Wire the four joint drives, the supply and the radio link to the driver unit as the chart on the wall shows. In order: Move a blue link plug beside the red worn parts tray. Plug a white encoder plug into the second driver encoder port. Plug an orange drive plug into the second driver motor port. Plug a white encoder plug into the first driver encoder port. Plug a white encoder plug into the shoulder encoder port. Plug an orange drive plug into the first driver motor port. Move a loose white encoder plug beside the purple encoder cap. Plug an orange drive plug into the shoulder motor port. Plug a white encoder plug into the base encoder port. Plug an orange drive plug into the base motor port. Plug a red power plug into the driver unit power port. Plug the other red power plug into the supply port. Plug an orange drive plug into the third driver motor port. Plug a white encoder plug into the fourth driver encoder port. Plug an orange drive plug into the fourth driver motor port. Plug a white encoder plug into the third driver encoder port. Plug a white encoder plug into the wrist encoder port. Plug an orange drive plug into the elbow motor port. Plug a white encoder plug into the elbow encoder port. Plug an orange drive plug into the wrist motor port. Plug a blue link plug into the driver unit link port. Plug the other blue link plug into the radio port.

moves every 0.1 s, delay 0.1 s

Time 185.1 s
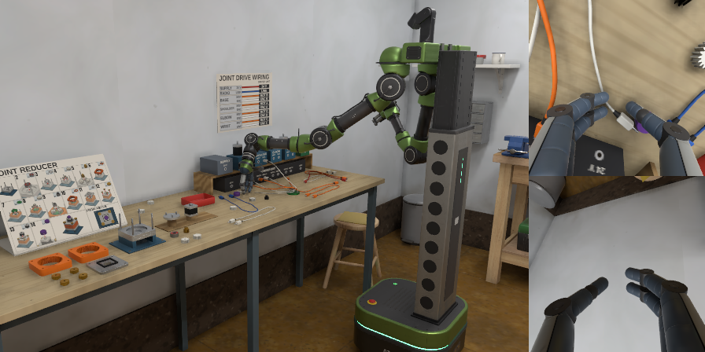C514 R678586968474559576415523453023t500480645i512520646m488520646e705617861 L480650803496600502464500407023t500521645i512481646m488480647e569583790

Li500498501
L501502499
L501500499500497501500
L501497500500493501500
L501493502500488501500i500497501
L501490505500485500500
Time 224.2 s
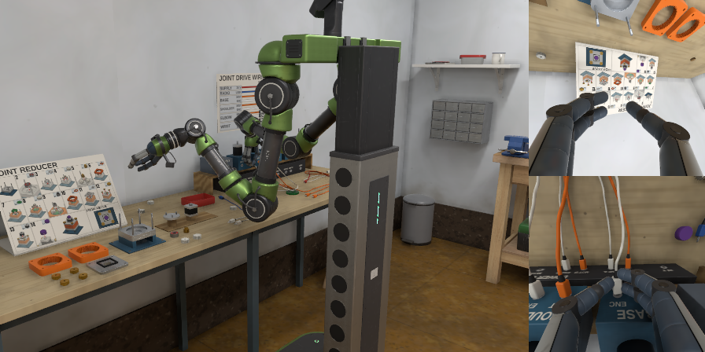C514 R486622832495600504437500422005t500488644i512509646m488512647e538589759 L389587653422560518461477411024t500521645i512480647m488480646e498617636

hold
R496497505
R496498504
R496500504
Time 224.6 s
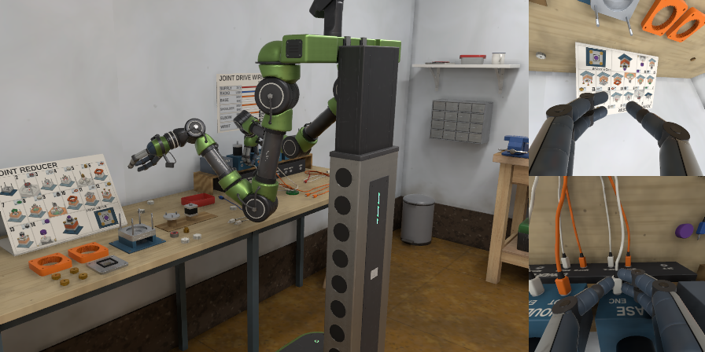C514 R485622833495600504437500422006t500488644i512509646m488512647e537588759 L389587652422560518461477411024t500521645i512480647m488480646e498617636

R498500502
R500500501
R501501499
R502502499
hold
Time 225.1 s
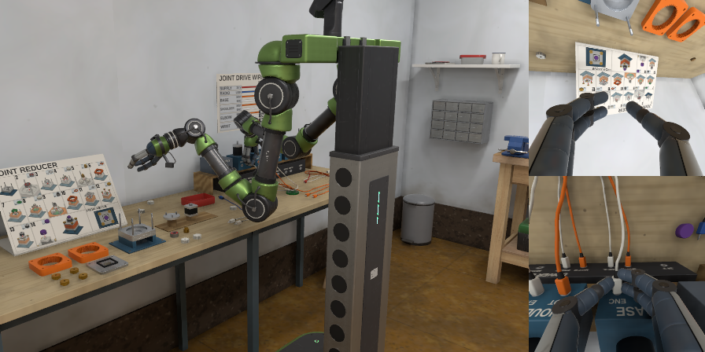C514 R485622833495600505437501422005t500488644i512509646m488512647e538589759 L389587653422560518461477411024t500521645i512480647m488480646e497617636

R501501499
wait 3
Rt500508496i500494497m500491496
Rt500499499i500503499m500501498
Rt500492501i500510501m500507500
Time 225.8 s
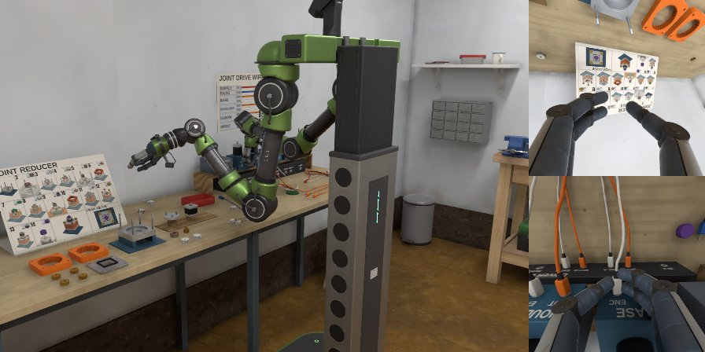C514 R486622832494600505437501422006t500488644i512509646m488512647e538590758 L389587653422560518461477411024t500521645i512480647m488480646e498617636

Rt500491501i500511501m500508499
Rt500491501i500510501m500508500
Rt500496501i500504500m500504500
Ri500501500m500501500
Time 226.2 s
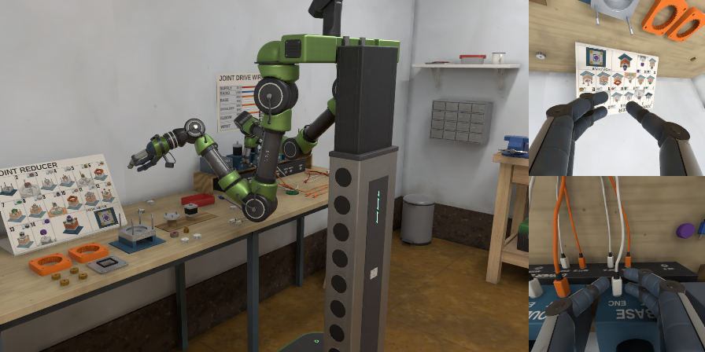C514 R485623832494600505437501422023t500479645i512519647m488519646e538590758 L389587653422560518461477411024t500521645i512480647m488480646e498617636

R502498499t500501500
R505490496
R511481491500500501500
R521473481503500505500
